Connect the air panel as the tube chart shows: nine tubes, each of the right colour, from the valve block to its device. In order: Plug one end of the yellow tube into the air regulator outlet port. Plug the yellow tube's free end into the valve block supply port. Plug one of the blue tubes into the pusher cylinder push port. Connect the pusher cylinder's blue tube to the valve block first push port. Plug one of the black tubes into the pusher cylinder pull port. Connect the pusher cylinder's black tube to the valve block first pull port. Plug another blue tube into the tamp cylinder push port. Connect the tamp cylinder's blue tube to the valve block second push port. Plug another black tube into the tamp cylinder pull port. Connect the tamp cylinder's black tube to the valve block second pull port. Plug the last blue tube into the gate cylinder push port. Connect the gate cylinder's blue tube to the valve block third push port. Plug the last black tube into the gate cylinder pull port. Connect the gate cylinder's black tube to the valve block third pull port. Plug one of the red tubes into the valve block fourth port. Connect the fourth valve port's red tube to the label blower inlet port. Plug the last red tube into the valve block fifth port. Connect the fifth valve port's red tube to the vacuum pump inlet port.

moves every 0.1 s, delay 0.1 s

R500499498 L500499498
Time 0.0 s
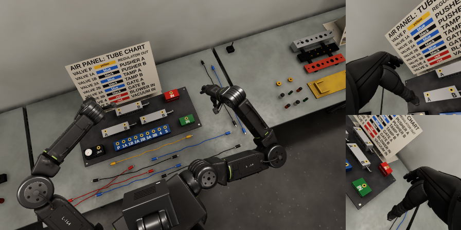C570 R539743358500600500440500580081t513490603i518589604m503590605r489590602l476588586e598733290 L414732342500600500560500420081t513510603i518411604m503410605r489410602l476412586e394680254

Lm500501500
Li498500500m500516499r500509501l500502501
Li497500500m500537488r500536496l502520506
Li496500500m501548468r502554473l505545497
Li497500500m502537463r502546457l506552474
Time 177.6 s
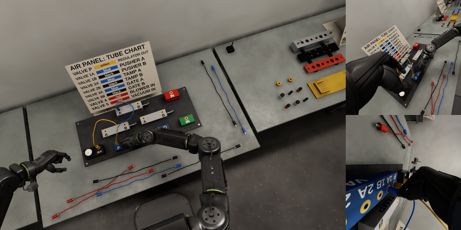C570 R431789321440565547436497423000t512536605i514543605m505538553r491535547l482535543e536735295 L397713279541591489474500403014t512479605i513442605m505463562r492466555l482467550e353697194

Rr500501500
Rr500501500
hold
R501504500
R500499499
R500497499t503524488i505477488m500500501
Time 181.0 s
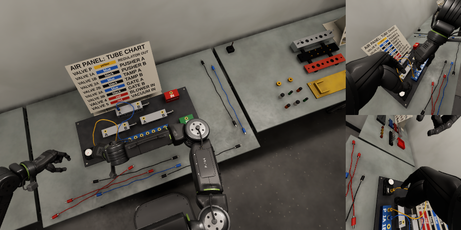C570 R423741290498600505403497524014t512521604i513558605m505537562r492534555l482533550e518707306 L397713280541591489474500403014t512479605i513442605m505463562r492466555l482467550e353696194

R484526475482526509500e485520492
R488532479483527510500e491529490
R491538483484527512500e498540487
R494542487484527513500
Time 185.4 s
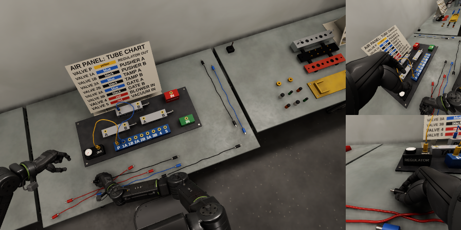C570 R397806270430571489481497598003t515528604i514550606m505537559r492534553l483533548e505760262 L397713280541591489474500403014t512479605i513442605m505463562r492466555l482467550e353697194

Rt499516495r500500498
hold
Rm500500497r500500498l501501498
R500502500501500500500
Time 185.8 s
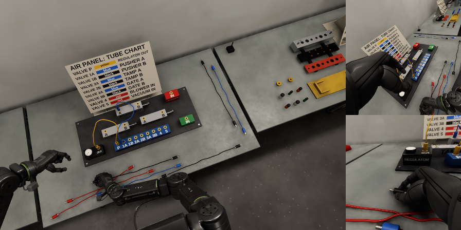C570 R397806270430571489481497598002t516529605i516551606m505537556r492534550l482533545e505760262 L397713280541591489474500403014t512479605i513442605m505463562r492466555l482467550e353697194

hold
Rm500500498r500500498l500500498
hold
R501494500500499499500
R502479502500498498500
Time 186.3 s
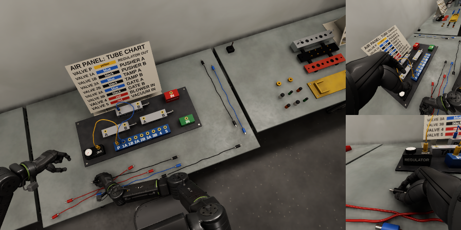C570 R397806270431571489481497598003t516529605i516550606m505537553r492534548l482534543e505760262 L397713280541591489474500403014t512479605i513442605m505463562r492466555l482467550e353697194

R507461507501495495500i500482492m500501499r499501499l500501500e507489525
R514447514503491491500t500512496i499486495e511480541
R522442522504486487500t502514495i500485494e514470553
R528442528506483484500t502516495i502484494r500501499l500501499e516461558
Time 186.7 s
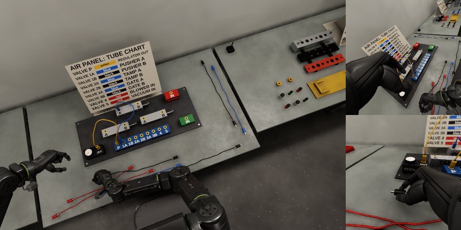C570 R400792274438577485473497596004t512528605i513550606m505538552r491535548l482535543e508755273 L397713280541591489474500403014t512479605i513442605m505463562r492466555l482467550e353697194

R531443531507481482500t502517494i503482493e517454558
R533444533508479481500r500501499e517448555
R534446534510478480500r500501500e517443550
R535447536511477480500e518440545
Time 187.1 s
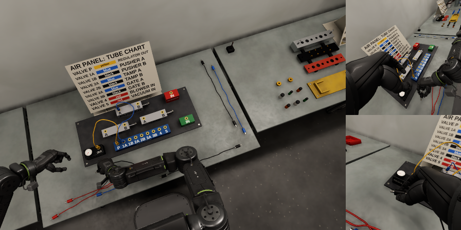C570 R411774285459589481452496587003t512528605i513549606m505538552r491536547l482535542e515739291 L397713280541591489474500403014t512479605i513442605m505463562r492466555l482467550e353696194

R536451538513477480500
R538457541514477480500
R539466545516477481500
R540475549517476483500
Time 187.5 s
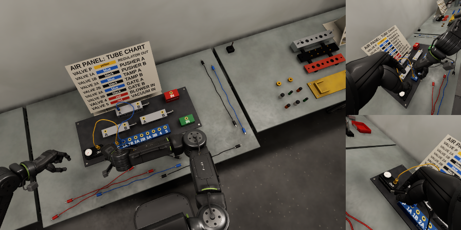C570 R424760298485598489430497571003t512528605i513549606m505538552r492536547l482535542e522721302 L397713280541591489474500403014t512479605i513442605m505463562r492466555l482467550e353696194

R541483551518476484500
R541489553519476485500t502515495i503485494e532467509
R541494554521477487500t502510497i502489497e532470506
R540496555522477488500t501509497i501491497e532476503
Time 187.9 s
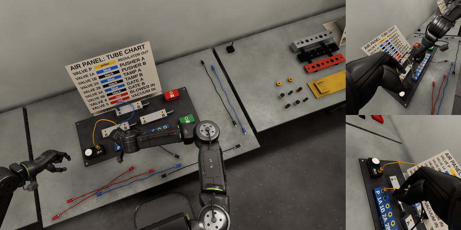C570 R436756314501600506414498552004t512528605i514550606m505538552r492536547l482535542e530712305 L397713280541591489474500403014t512479605i513442605m505463562r492466555l482467550e353696194

R537500556522477490500i501490497m500499501l500499501e530484500
R532504559522477491500t501511497i501488496e523489499
R524511561522478493500t501510498i501490497r500500501e517495498
R515516563523478495500t502512497i502488496e506500499
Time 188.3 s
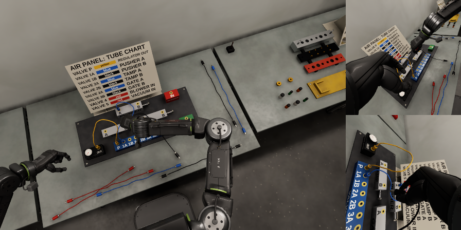C570 R449757337508593535403499524004t512527605i513550606m505537553r492536547l481535543e542705306 L397713280541591489474500403014t512479605i513442605m505463562r492466555l482467550e353696194

R506522563522479497500t501514496i502487495e494505500
R499527562522479498500t501515495i502485495m500501500r500500499l500501500e484507501
R495531559520481499500t501516494i503484494
R493534553518482500500t501518493i503483493
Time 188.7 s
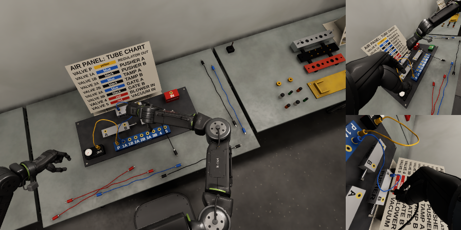C570 R450765359500582557400500499003t512528605i513550606m506538553r492536547l481535543e538706306 L397713280541591489474500403014t512479605i513442605m505463562r492466555l482467550e353696194

R494534545516485501500t501517494i503482493
R495534535513489502500
R498531523510493502500m500500499
R499529511
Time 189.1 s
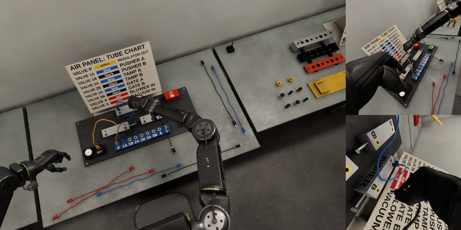C570 R447776373489572568401501484003t512528605i513549606m506538553r492536547l481535543e528712305 L397713280541591489474500403014t512479605i513442605m505463562r492466555l482467550e353696194

R500523503
hold
Rt502515495i503485494
Rt501510497i502489496
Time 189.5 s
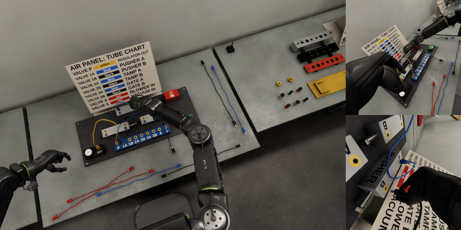C570 R447782374488571570401500483003t512528605i513549606m506538552r492536547l481535543e525719303 L397713280541591489474500403014t512479605i513442605m505463562r492466555l482467550e353696194

Rt501509498i502491497m500500501
Rr500500501l501499500
Rm500499502l501499501
hold
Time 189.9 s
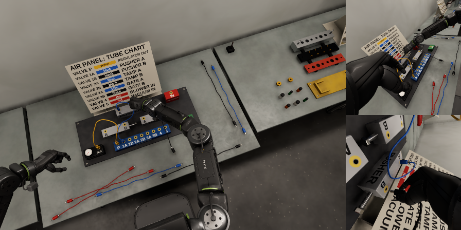C570 R447782374488571570401500483004t512527605i514550606m506538553r492536548l482535543e525719303 L397713280541591489474500403014t512479605i513442605m505463562r492466555l482467550e353696194

R501499497
hold
hold
hold
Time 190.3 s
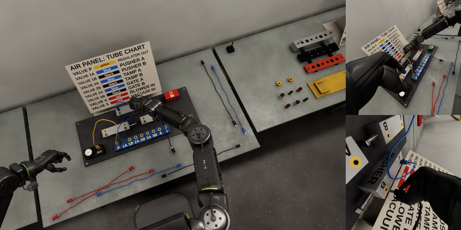C570 R447782374488571569401500483004t512527605i514550606m506537554r492536548l482534544e525719303 L397713280541591489474500403014t512479605i513442605m505463562r492466555l482467550e353696194

R502501497499500504500
R503503498498500507500
R504506498498500507500
R504506499
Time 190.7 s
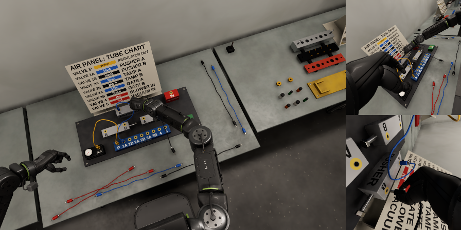C570 R447783373485571568402496483004t512527605i514550606m506537554r492536548l482534544e526721302 L397713280541591489474500403014t512479605i513442605m505463562r492466555l482467550e353696194

R503506499500500502500
R501505498
R500504498
R501503498
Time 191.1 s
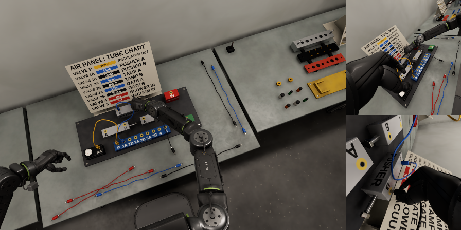C570 R447785374483571568402493483004t512527605i514550606m506537554r492536548l482534544e526726300 L397713280541591489474500403014t512479605i513442605m505463562r492466555l482467550e353696194

hold
hold
Rt503511497i501489497
R501500499t503513496i501488496m500501499
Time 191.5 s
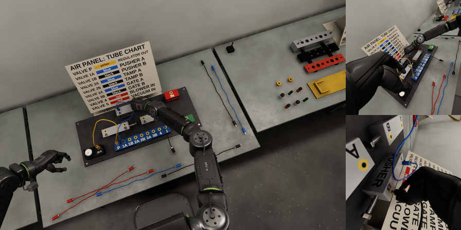C570 R447786373483571568402493483004t512527605i514550606m506537554r492536548l482534544e526727300 L397713280541591489474500403014t512479605i513442605m505463562r492466555l482467550e353696194

Rt503514495i502486495r500500499l500501499
Rt503515495i502484494
Rt503517494i503483493m500500499
hold
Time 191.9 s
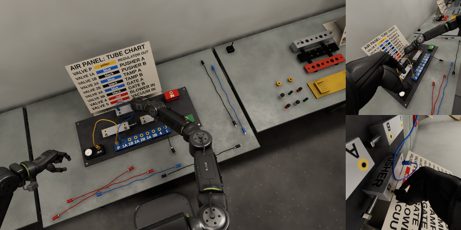C570 R447786373483571568402493483003t512528605i513550606m506538553r492536547l482535543e526727300 L397713280541591489474500403014t512479605i513442605m505463562r492466555l482467550e353696194

Ri503483493
R502500499
R502501499
R502502499t503516495i503485495
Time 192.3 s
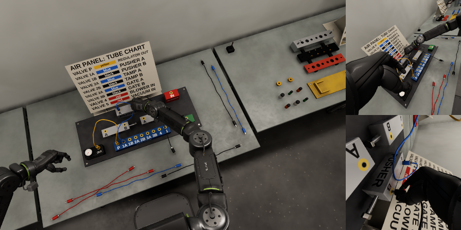C570 R447786374483571568402493483003t512528605i513549606m506538553r492536547l482535543e526727300 L397713280541591489474500403014t512479605i513442605m505463562r492466555l482467550e353696194

R502503498t503517494i503483494
R502503498
R502503499t504517494
Ri503482493
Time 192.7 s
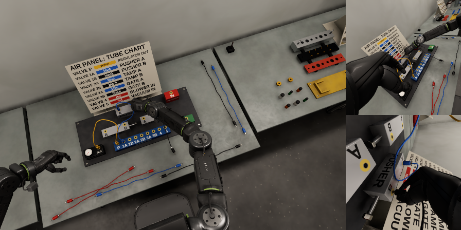C570 R447786373483571568402493483003t511529604i513550606m506538553r492536547l482535543e525728299 L397713280541591489474500403014t512479605i513442605m505463562r492466555l482467550e353696194

hold
hold
hold
hold
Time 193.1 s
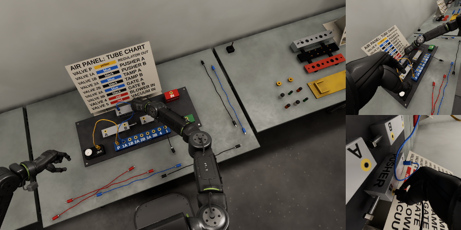C570 R447787373483571568402493483003t511529604i513550606m506538553r492536547l482535543e525728299 L397713280541591489474500403014t512479605i513442605m505463562r492466555l482467550e353696194

R501500499
R500500498t503512496i502486495
Rt501504499i501495499
Rt500499500i500501500
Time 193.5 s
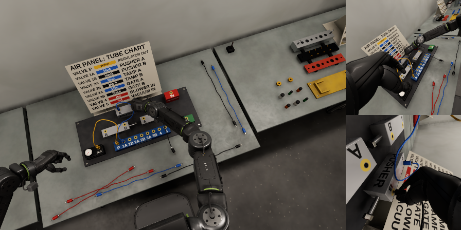C570 R447787373483571568402493483004t511528605i513550606m506538553r492536547l482535543e525728299 L397713280541591489474500403014t512479605i513442605m505463562r492466555l482467550e353696194

R501499499t500499500i500502500
Rt501499500i500502500
Rt501498500i500502500
Rt501495500i499506500m500500501r500499501l500499501
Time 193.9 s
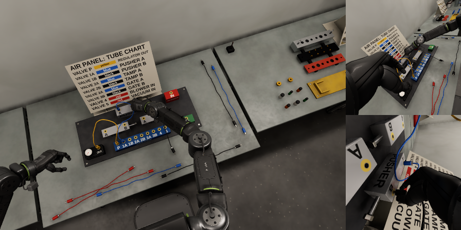C570 R447787373483571568402493483007t511526605i513552606m506538553r492536547l482535543e525728299 L397713280541591489474500403014t512479605i513442605m505463562r492466555l482467550e353696194

Rt501493499i499505499m500500502r500499504l500500502
Rt501496500m500499506r500499503l500499503
Rt501499500i500501499m500499504r500499506l501498503
Rm500499506l501498504
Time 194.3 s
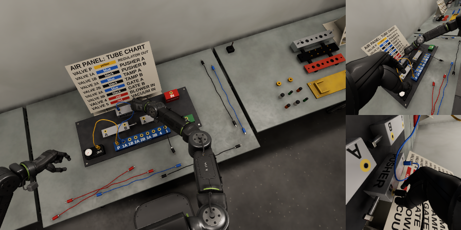C570 R447787373483571568402493483014t512520604i512557605m506537557r492534551l482534546e525728299 L397713280541591489474500403014t512479605i513442605m505463562r492466555l482467550e353696194

R501493499i500499500m500500504
R501488499t500501500i500499500m499500504r500500502l500500503
R502483499
R502483498
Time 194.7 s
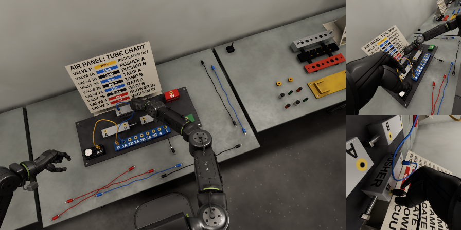C570 R447784374483571568402493483012t512522605i512557605m505536561r492534555l482533550e526726300 L397713280541591489474500403014t512479605i513442605m505463562r492466555l482467550e353696194

R502487498m500500501
hold
hold
R501498499
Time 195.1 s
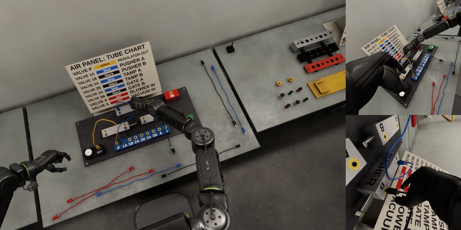C570 R447781374483571568402493483012t512522605i513557605m505536562r492534555l482533550e528723302 L397713280541591489474500403014t512479605i513442605m505463562r492466555l482467550e353696194

hold
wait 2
R501499498t500503500i500497500
Rt501511497i501490497m500500499r500500499l500500499
Rt500503499i500497499m500501500r500500501l501500500
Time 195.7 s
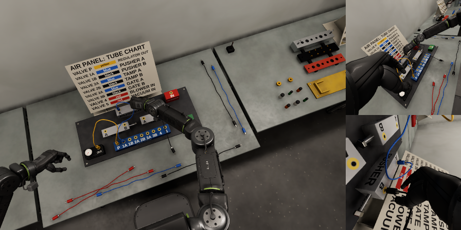C570 R447781374483571568402493483010t512523605i513556605m505536562r492534555l482533550e528723302 L397713280541591489474500403014t512479605i513442605m505463562r492466555l482467550e353696194

Rt501511497i502490497m500500499r500500499l500500499
Rt500497502i500503502m500500501r500500501l500500501
Rt500500502i500500502
Rt499499502i499501502
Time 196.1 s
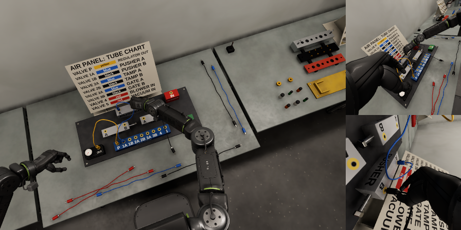C570 R447781374483571568402493483001t513530604i514550604m505536562r492534555l482533550e528723302 L397713280541591489474500403014t512479605i513442605m505463562r492466555l482467550e353696194

Rt500504500i500496500
Rt500506500i500494500
Rt500506500i501494500
Rt500505500i501495500
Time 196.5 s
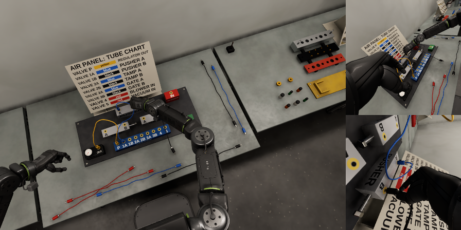C570 R447781374483571568402493483000t513531605i513548606m505536562r492534556l482533550e528723302 L397713280541591489474500403014t512479605i513442605m505463562r492466555l482467550e353696194

Rt500506500i501493499
Rt500508499i501492498
Rt500508498i501494498
Rt502515494i503484494m500500498r500500498l500500499
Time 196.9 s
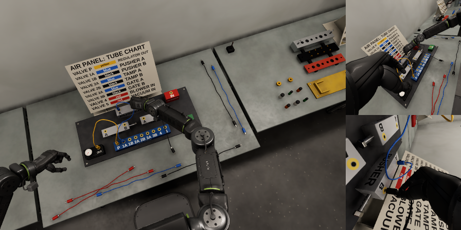C570 R447781374483571568402493483000t512534606i513547606m505536562r492534556l482533550e528723302 L397713280541591489474500403014t512479605i513442605m505463562r492466555l482467550e353696194

Rt503526489i505474487m500500497l501500498
Rt503532486i505470484r500500497
Rm500500497l501500498
R501501499m500500497r500500498l500500498
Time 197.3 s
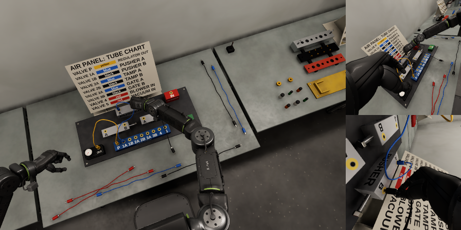C570 R447781374483571568402493483000t513534606i515545606m505536560r492534554l482533549e528723302 L397713280541591489474500403014t512479605i513442605m505463562r492466555l482467550e353696194

R501503499r500500498l500500498
R502505499i506470484m500500497r500500498l500500498
R502506499r500500498l500500498
R503507500m500500497r500500498
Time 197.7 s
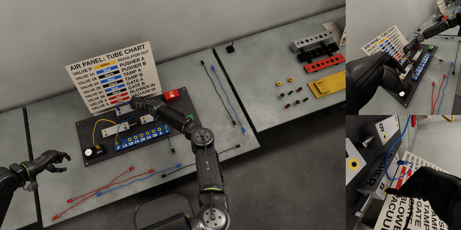C570 R447781374483571568402493483000t512535606i514545606m505536557r492534551l482533546e527724301 L397713280541591489474500403014t512479605i513442605m505463562r492466555l482467550e353696194

R503508500r500500498l500501498
R504508500r500500498
R503509499m500501499r500501498
R503509499m500501499l500501499
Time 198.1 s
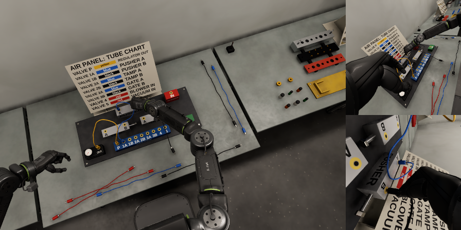C570 R448782374483571568402493483000t512535606i514546606m505537554r492534549l482534544e527726301 L397713279541591489474500403014t512479605i513442605m505463562r492466555l482467550e353696194

R502509499l500501499
R502508500m500501499r499501499
hold
hold
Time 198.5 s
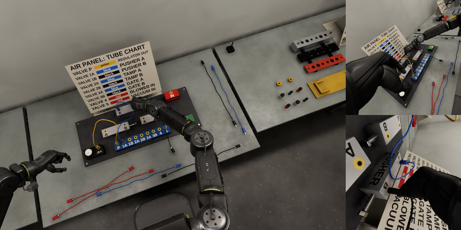C570 R448783374483571568402493483000t512535606i514545606m505538553r492535547l482535543e527727300 L397713279541591489474500403014t512479605i513442605m505463562r492466555l482467550e353697194

Rr500501499
hold
hold
hold
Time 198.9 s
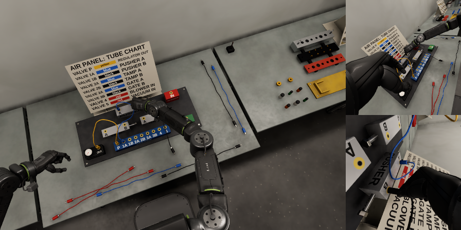C570 R448783374483571568402493483000t512535606i514545606m505538553r491536547l482535543e526727300 L397713279541591489474500403014t512479605i513442605m505463562r492466555l482467550e353697194

hold
hold
R500501499
R499497499e499492504
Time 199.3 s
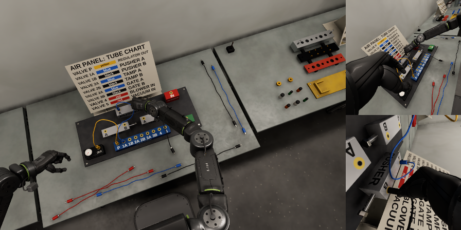C570 R448783374483571568402493483000t512535606i514546606m505538553r492536547l482535543e526727300 L397713279541591489474500403014t512479605i513442605m505463562r492466555l482467550e353697194

R499497499t502522491i504478490m500499502r500499501l500500501
Rt501506496i501492496m500500505r500499503l501498503
Rt500494499i499505500m500499508r500498507l501498506
Rt500493499i499506500m500499507r500499505
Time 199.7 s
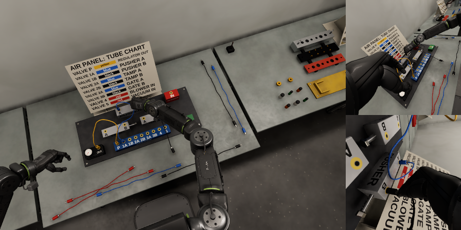C570 R447783374483571568402493483000t513535605i514544606m505538556r492535549l482534545e527724301 L397714280541591489474500403014t512479605i513442605m505463562r492466555l482467550e353697194

Rt500492499i499506500m500499505
R501498498m500500502r500500502
Rt500498500i500501500m500500501l500500501
R501496497t500497500i500503500r500500502l500500501
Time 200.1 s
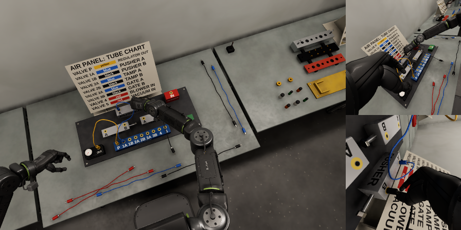C570 R447783374483571568402493483003t513528604i513550605m505537562r492534553l482533549e527724301 L397713280541591489474500403014t512479605i513442605m505463562r492466555l482467550e353696194

R503489490t500493501i499508500r500500502
R506480481
R511477474497500500500e529467510
R515475473495502499500t500498500i500502500e534485503
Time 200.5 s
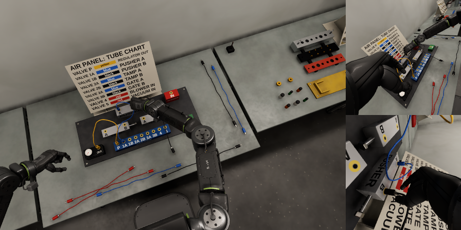C570 R448779371483571569402493483012t512522605i512557605m505537562r492534556l482533550e531714305 L397713280541591489474500403014t512479605i513442605m505463562r492466555l482467550e353696194

R517475475493504499500e537502496
R518471477492506498500
R523465473487508498500
R529459469482511498500
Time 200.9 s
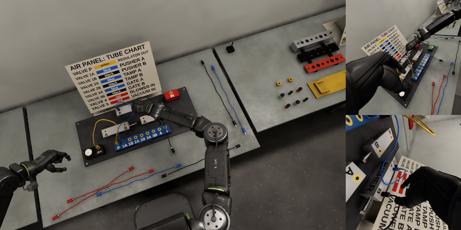C570 R453771363487576563401493488014t512521605i513558605m505537562r492534556l482533550e544714303 L397713280541591489474500403014t512479605i513442605m505463562r492466555l482467550e353696194

R534454466477513498500
R537453465474515498500
R538453466473515499500
R537454466472516500500
